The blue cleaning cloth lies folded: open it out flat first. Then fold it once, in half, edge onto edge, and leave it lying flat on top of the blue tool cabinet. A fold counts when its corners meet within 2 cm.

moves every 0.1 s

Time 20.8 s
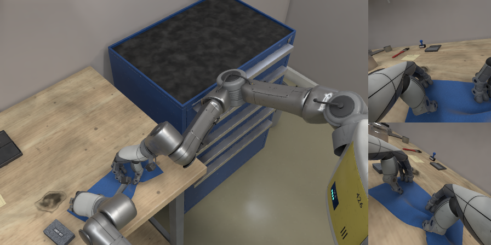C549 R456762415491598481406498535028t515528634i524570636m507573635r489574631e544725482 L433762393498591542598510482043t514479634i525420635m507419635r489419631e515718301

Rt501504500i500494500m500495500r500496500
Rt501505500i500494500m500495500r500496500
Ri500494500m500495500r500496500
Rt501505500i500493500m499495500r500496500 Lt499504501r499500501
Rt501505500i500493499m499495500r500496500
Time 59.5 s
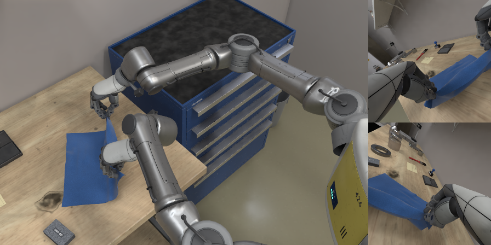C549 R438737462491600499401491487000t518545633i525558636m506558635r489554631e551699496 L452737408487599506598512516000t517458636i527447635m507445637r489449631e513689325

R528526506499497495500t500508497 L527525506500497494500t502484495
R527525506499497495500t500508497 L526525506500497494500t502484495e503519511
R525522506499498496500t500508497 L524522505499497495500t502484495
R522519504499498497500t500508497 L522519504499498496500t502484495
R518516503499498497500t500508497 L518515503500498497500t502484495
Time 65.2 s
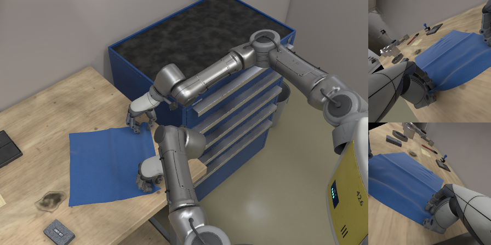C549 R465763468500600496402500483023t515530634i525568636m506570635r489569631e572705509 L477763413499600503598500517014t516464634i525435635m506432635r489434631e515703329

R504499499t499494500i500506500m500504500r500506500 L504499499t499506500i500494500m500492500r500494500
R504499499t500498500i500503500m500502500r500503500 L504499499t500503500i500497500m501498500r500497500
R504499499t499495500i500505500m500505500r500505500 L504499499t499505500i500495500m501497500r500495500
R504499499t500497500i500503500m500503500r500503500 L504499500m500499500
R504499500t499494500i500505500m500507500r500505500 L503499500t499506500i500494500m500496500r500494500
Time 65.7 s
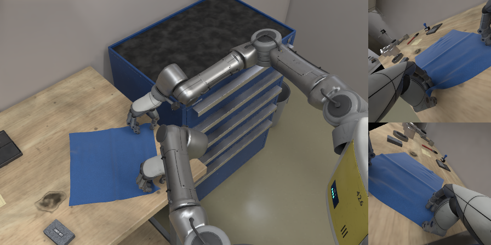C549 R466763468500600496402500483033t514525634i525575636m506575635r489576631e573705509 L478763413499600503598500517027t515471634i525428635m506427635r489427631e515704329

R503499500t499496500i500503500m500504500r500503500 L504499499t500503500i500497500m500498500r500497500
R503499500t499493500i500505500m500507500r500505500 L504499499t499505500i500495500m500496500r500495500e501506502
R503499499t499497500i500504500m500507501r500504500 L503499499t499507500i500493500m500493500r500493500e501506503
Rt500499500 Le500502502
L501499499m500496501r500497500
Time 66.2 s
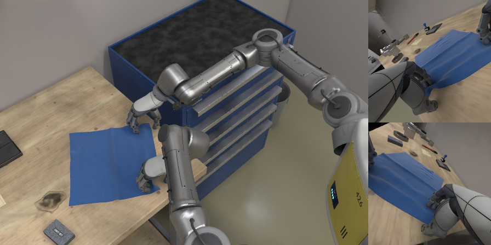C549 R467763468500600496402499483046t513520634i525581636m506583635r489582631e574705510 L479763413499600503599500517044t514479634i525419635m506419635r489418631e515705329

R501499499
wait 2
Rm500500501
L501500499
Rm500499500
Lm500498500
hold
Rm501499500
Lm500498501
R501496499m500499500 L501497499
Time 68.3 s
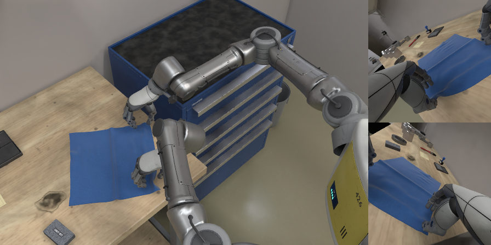C549 R464755468500600496402500483034t515526634i525575635m507577635r489578631e571702509 L476756413499600503599500517035t515474634i525423635m506422635r489422631e514700328

R500502498 L497502493500503501500i500499500
R500507496e495504497 L493506488500506501500
R500509496e495504497 L491508486500507501500
R499509496 L493509488500506500500
R500510498 L496509492500504500500
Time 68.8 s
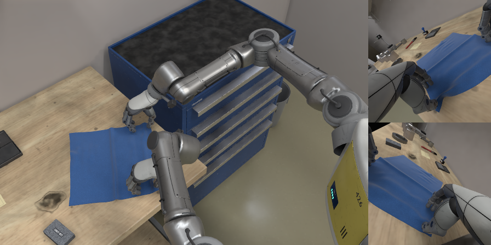C549 R463759467500600496402500483037t514524634i525577635m507577635r489578631e570703508 L472760408499600503600501508038t514476634i525422635m506422635r489421631e513701322

R501509499 L499509497
R502507500 L501508499
R502506499 L502507499
L501504499
Le501506502
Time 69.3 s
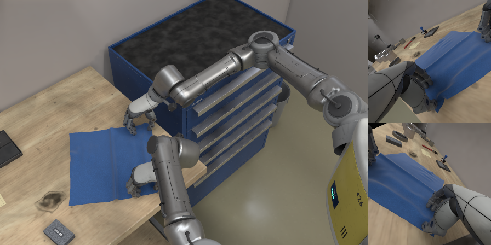C549 R464763467500600496402500483037t514524634i525577635m507577635r489578631e570706508 L472763408499600503600501507038t514476634i525422635m506422635r489421631e514703321

R500500499
hold
Lt500501500i500499500m500499500
L502501498500503500500t500502500
L503501496500506500500t500503500i500499500m500498500r500499500
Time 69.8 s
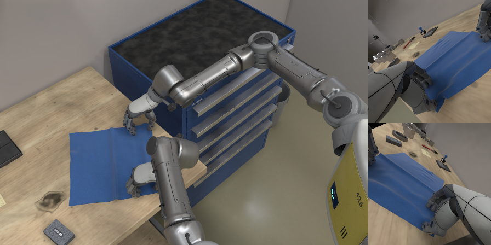C549 R463763467500600496402500483038t514523634i525577635m507577635r489578631e570706508 L472763407499600503600501504039t514476634i525421636m506422635r489421631e514704321

R501500499m500501500 L503501495501508501500i500499500
Rt500501500 L503501496501508501500t499504501i500499500m500498501r500498500
L503501496500508500500t499504501i500499500
L502501496500507500500m500499500
L502502497500505500500
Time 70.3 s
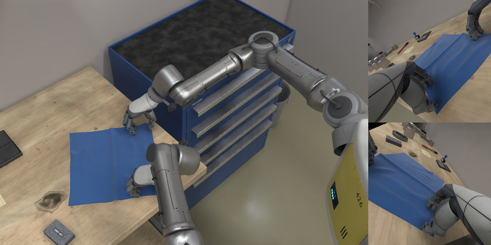C549 R463763467500600496402500483038t514524634i525577635m507578635r489578631e570706508 L473763406499600504600501491042t514478634i525420636m506420635r489419631e513704315

L502501498t499503500
L501497498
L501492499500499500500t500501500i500502500m500501500r500501500
L501488503500493500500t500497500r500504500
Rm500500501 L501488508500486500500t501489498i500505499m500502499r500506500
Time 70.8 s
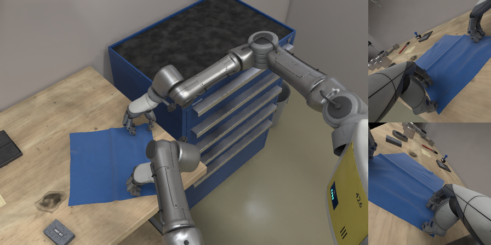C549 R463763467501600496402500483038t514524634i525577635m507578635r489578631e570706508 L473760406500600504600501494042t514479634i525421636m506420635r489421631e513703316

L501493511500482500500t500498500i500501500m500502500r500501500
L501498510500482500500t500497500i500503500r500502500
L501500506500488500500t499503501i500499501m500500501r500498500
Li500499500m500501500
hold
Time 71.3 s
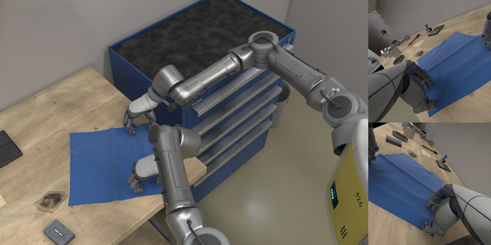C549 R463763467500600496402500483037t514524634i525577635m507577635r489578631e570706508 L473759411499600504598500517037t514476634i525423636m506422635r489422631e514701327

hold
L502503499e501506502
Rm500501500 L503507499e502510502
L502508499
L501506499
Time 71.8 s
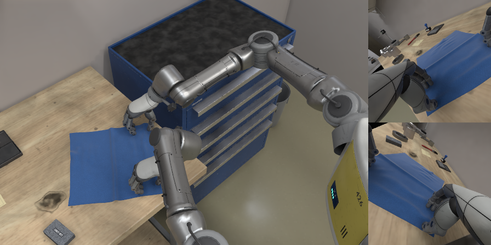C549 R463763467500600496402500483037t514524634i525577635m507578635r489578631e570705508 L474762411499600504599500517037t514476634i525423635m506423635r489422631e515704327

Rt500500499 L501505499
L501503499
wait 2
Rt500500501i500499500m500499500r500498500 Lt500498500i500502500m500501500r500502500
Rt500503501i500495500m500496500r500495500 Lt501494500i500505500m500504500r500505500
Rr500495500 Lm500504500
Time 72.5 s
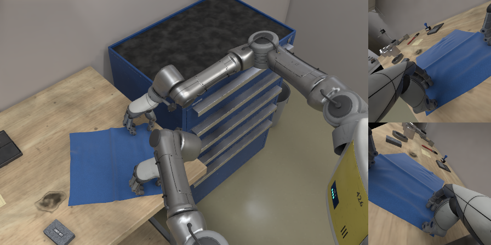C549 R463763467500600496402499483035t514524634i525576635m507576635r489576631e570706508 L474763411499600504599500517034t514475634i525425635m506424635r489424631e515704327

Rt501505500i500495500m500496500r500495500 Lt501495500i500505500m500504500r500505500
Rt501505500i500495500m500496500r500495500 Lt501495500i500505500m500504500r500505500
Rt501505500i500495500m500496500r500495500 Lt501495500i500505500m500504500r500505500
Rt501505500i500495500m500496500r500495500 Lt501495500i500505500m500504500r500505500
Rt501505500i500495500m500496500r500495500 Lt501495500i500505500m500504500r500505500
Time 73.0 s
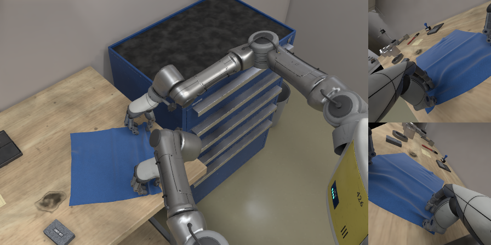C549 R464763467500600496402500483022t515530634i525567635m507570635r489568631e570706508 L474763411499600504599500517020t515468635i525433636m506431635r489432631e515704327

Rt501505500i500495500m500495500r500495500 Lt501495500i500505500m500504500r500505500
Rt501505500i500495500m500495500r500495500 Lt501494500i500506500m500505500r500505500
Rt501505500i500495500m500495500r500495500 Lt501494500i500506500m500505500r500505500
Rt501505500i500495500m500495500r500495500 Lt501494500i500506500m500505500r500505500
Rt501505500i500494500m500495500r500495500 Lt501494500i500506500m500505500r500505500
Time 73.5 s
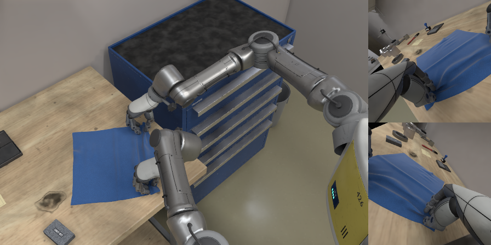C549 R464763467500600496402500483008t516537635i525560636m507563635r489560632e570706508 L474763411499600504599500517006t516462635i525441636m506438635r489440631e515704327

Rt501505500i500494500m500495500r500494500 Lt501493499i500507499m500505500r500505500
Rt501505500i500494499m500495500r500494500 Lt501493499i499506498m500505500r500505500
Rt501506500i500495499m500495500r500495500 Lt501493500m500505500r500505500
Rt501507500m500494500 Lt501494500m500505500
Rt500502499m500494500 Lt501493500m500505500
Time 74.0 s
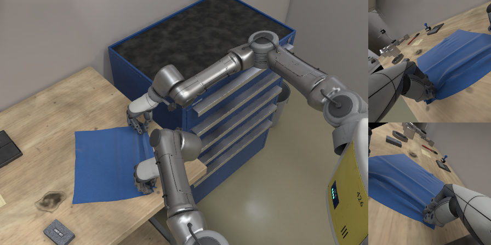C549 R463762467500600496402500483000t517541636i526555636m507556636r489552632e570705508 L474763411499600504599500517000t517456636i525447635m506444636r489448632e515704327

Rt501509497i498495498m500497498 Lt501493498m500502499
Rt502515495i497493497m499496497 Lt502488496i499506499m500503498
Rt502519495i497492497m499496498 Lt502483494i498508497m500505497
Rt502519494 Lt502484494
Rt502518495 Lt502484495
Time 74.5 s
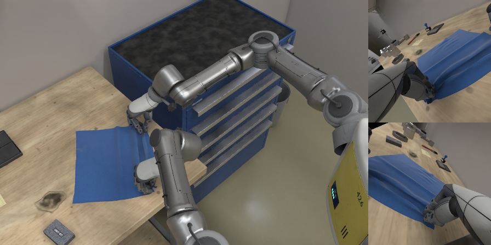C549 R464762467500600496402500483000t517541636i525554636m506553636r489551632e570706508 L474763411499600504599501517000t517455636i525448635m507444636r489449631e515704327

Rt502517494m500496498 Lt502484495
Rt502517495 Lt502484495
Rt502517494 Lt502484495
Rt502517494 Lt502483495
Rt502517494 L501501499t502483495
R500497499t502517494 L501498499t502483495
R500493499t502517494 L500494499t502483494i498507497
R498487499t502517494 L498488498t502483494
R498481498t502517494 L498482498t502483494m499505498
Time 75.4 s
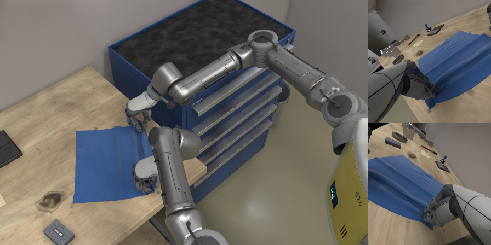C549 R462759467500600496402500483000t517541635i525554636m506553635r489551632e570704508 L473760411499600504599500517000t517455636i525448635m507448634r489449631e514703326

R497478498t502517494 L497479498t502483494
R496480498t502517494 L496480498t502483494
R497487498t502517494 L497488498t502483494
Rt502517494 Lt501497499i499500500m501497501r500498500
Rt502517494 L501499499t500499499i500498501r500496500
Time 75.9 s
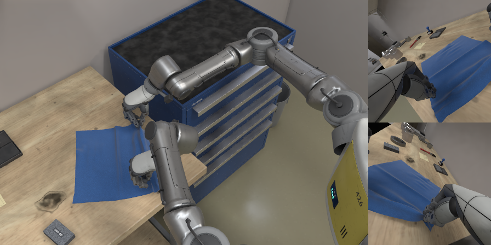C549 R461753466500600496402500483000t517541635i525554636m506553635r489551632e568701507 L471754410499600504599500517000t517456636i525447635m506447635r489448631e514698326

Rt502517494 Li500498500
Rt502517494 Lm500499500
Rt502517494
Rt502517494
Rt502517494
Rt502517495
Rt502517495
Rt502517494 Li500498500
Rt502517494 Lt501497499i500497500
Rt502517494
Rt502517494
Rt502517494 Lt501496498i501498500
Rt502517494
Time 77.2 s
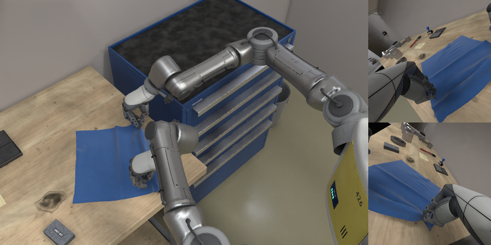C549 R461753466500600496402500483000t517541635i525554636m506553635r489551632e568701507 L471753410499600504599500517000t517458635i525447635m507445635r489445631e514698326

Rt502517495
Rt502517495 Lt501494499m500501500
Rt502517494 Li500498500
Rt502517494 Lt501495499
Rt502517494 Lt501497499i501497500m499500500
Rt502517495 Lm500499500
Rt502517495 Lm500500499
Rt502517494
Rt502517494
Rt502517494
Rt502517495 Lt501496498
Rt502517495
Rt502517494 Li500498500
Rt502517494 Lt501494498i500498500m500501500
Rt502517494
Rt502517494 Li501498500
Rt502517494 Li501498500
Rt502517494 Lt501495498i501498500
Rt502517495
Rt502517495
Rt502517494 Li500497500
Rt502517494 Li500497500
Rt502516494 Li501497500
Rt502517494 Li501497500
Rt502517495 Li501497500
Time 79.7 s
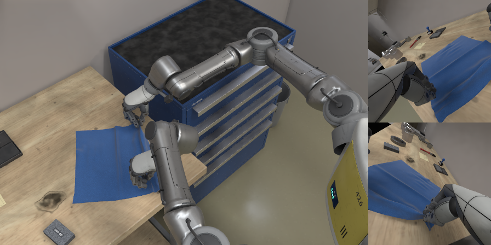C549 R461753466500600496402500483000t517542636i525555636m506553636r489551632e568701507 L471754410499600504599500517000t517457634i525447635m506446635r489445631e514698326

Rt502517495 Li501497500
Rt502517494 Li501497500
Rt502516494 Lt501496499i501497500
Rt502516494 Li501497500
Rt502517495 Li501497500
Rt502517495 Li501497500
Rt502517495 Li501497500
Rt502516494 Li501497500
Rt502516494 Li501496500
Rt502516494 Li500496500
Rt502517495 Li500497500
Rt502517495 Li501497500
Rt502517495 Li501497500
Rt502517494 Li501497500
Rt502516494 Li501497500
Rt502516494 Li501497500
Rt502517495 Li501497500
Rt502517495 Li501497500
Rt502517494 Li501497500
Rt502516494 Li501497500
Rt502516494 Li501497500
Rt502517495 Li500497500
Rt502517495 Li500497500
Rt502517495 Li501497500
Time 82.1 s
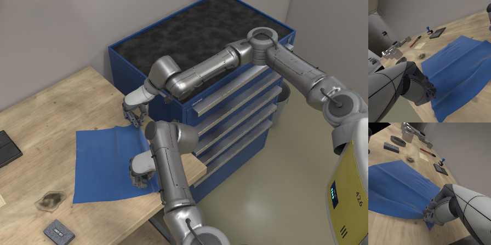C549 R461753466500600496402500483000t517542636i525555636m506553636r489551632e568701507 L471754410499600504599500517000t517457634i525447635m506446635r489445631e514698326

Rt502516494 Li501497500
Rt502516494 Li501497500
Rt502516494 Li501497500
Rt502517495 Li501497500
Rt502517495 Li501497500
Rt502517495 Li501497500
Rt502517494 Li501497500
Rt502516494 Li501496500
Rt502516494 Li500496500
Rt502517495 Li500497500
Rt502517495 Li501497500
Rt502517494 Li501497500
Rt502516494 Li501497500
Rt502516494 Li501497500
Rt502517495 Li501497500
Rt502517495 Li501497500
Rt502517494 Li501497500
Rt502516494 Li501497500
Rt502516494 Li501497500
Rt502517495 Li500497500
Rt502517495 Li500497500
Rt502517495 Li501497500
Rt502516494 Li501497500
Rt502516494 Li501497500
Rt502516494 Li501497500
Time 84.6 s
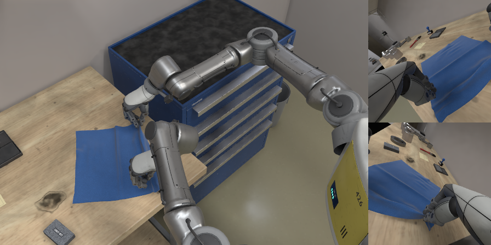C549 R461753466500600496402500483000t517542636i525555636m506553636r489551632e568701507 L471754410499600504599500517000t517457634i526447635m506446635r489445631e514698326

Rt502517495 Li501497500
Rt502517495 Li501497500
Rt502517495 Li501497500
Rt502516494 Li500497500
Rt502516494 Li500497500
Rt502516494 Li501497500
Rt502517495 Li501497500
Rt502517495 Li501497500
Rt502517495 Li501497500
Rt502516494 Li501497500
Rt502516494 Li501497500
Rt502516494 Li501497500
Rt502517495 Li500497500
Rt502517495 Li500497500
Rt502517495 Li501497500
Rt502516494 Li501497500
Rt502516494 Li501497500
Rt502516494 Li501497500
Rt502517495 Li501497500
Rt502517495 Li501497500
Rt502517495 Li501497500
Rt502516494 Li500497500
Rt502516494 Li500497500
Rt502516494 Li501497500
Rt502517495 Li501497500
Rt502517495 Li501497500
Rt502517495 Li501497500
Rt502517494i498489496 Li501497500
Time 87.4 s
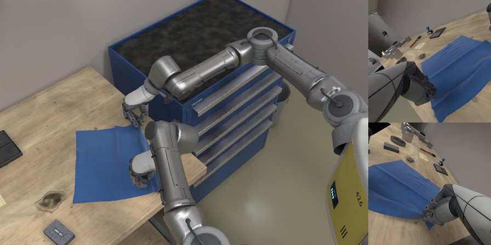C549 R461753466500600496402500483000t517542636i525555636m506553636r489551632e568701507 L471754410499600504599500517000t517457634i525447635m506446635r489445631e514698326

R503503499502500500500t503521492i497487495m500495497 L501499499498498500500t500501499i502491502m500496501r500496500
R505509499504500501500t503522492 L502500500495497499500t498513500i503483502m500486501r500491500
R507513500t503522492 L502501501495497499500t496524500i503474501m500477501r500481500
R507514501t503522492 L502502501t496523500i500476499m500484500r500478500
R506513500t503522492m499494497 L501502500t498513500m500486500
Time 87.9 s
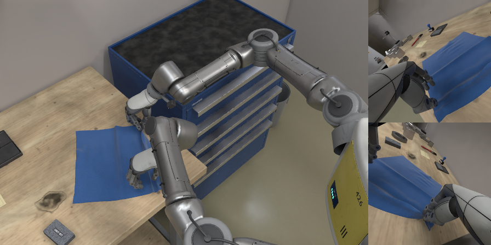C549 R463758467500600500402500483000t517543635i526554636m507554636r489551632e570704508 L472754411500600498598500521038t514478634i528422637m506426636r489426632e515697331

R505510498t503522492 L501501499t499504500i498495499
R504506498t502515494i497493497m499499498r500504500 L501501499i498500499
Rt499498498i500511502m500512500r500516502 L502501499t500499500
Rt497481499i500523501m500522501r500526501 L502502500
Rt496478499i500524501m500525501r500525499 L501502500t500499500
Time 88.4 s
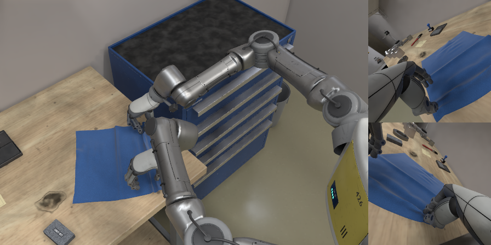C549 R464762467499600500402499483010t516538634i526563638m506566635r489567633e571705508 L472756411500600498598500521048t513482634i525418636m507418636r489418631e515698331

Ri499518498m500515500 L501501500t500499500i500501500
Ri499509498m500507500r500506499 L502501499
R501498499t500498500m500502500 L502501499t500499500
R501497499 L502502500
R500495499 Lt500499500
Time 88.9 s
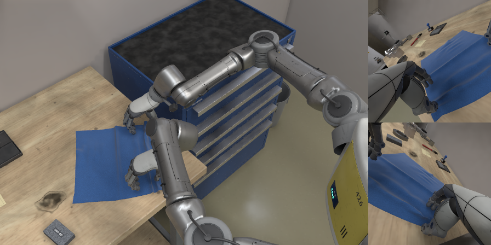C549 R464761467500600500402499483045t514520634i525582635m506581636r489582631e571705508 L472757411500600498598500521046t513480634i525418636m507418636r489418631e515699332

R499494499 L501501500
R499494499 L501501500
R499495498 L502502500
R500495498 L502502500
R500496499
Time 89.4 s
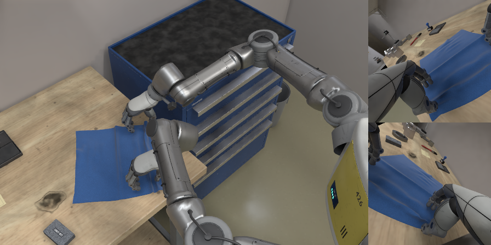C549 R463759467500600500402499483045t514520634i525582635m506581636r489582631e570704508 L472758412500600498598500521046t514480634i525418636m507418636r489418631e516699332

R500497499 L502500499
hold
hold
R501499499t500502500i500499500m500499500r500499500 L503500498500502500500i500501500m500501500r500501500
R500500499t501504500i500496500m500496500r500496500 L505502498500504500500t500498500r500502500
